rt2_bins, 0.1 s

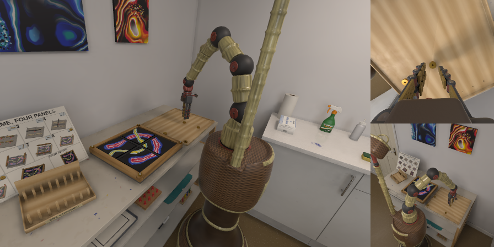R 507 -269 937, -1 0 -100, 86 -51 -1, 37. Base. Camera -106 883 1515, 41 -79 -45, -86 -51 10

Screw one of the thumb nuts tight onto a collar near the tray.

0 128 128 125 128 127 127 183 128 128 128
